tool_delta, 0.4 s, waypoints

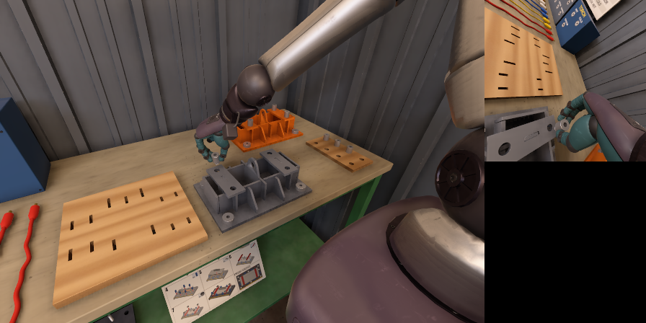R -72 326 504, 6 97 23, -97 0 26, 13, tips 15 29 124, 24 57 126, 6 58 125, -10 43 56, -22 42 51. Base. Camera 434, 0 56 83, 100 -1 0

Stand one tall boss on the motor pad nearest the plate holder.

R502501506500500500487t502515496i498491497m500494498r500500500l500500500 B500500500
